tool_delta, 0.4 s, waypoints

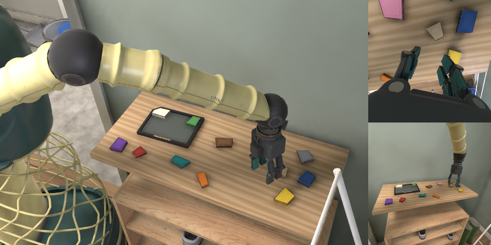R 135 1006 796, 0 100 1, 54 1 -84, 52. Base. Camera 1076, -7 71 70, 100 10 0

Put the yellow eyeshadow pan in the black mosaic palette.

R509574526499501473500 B500500500
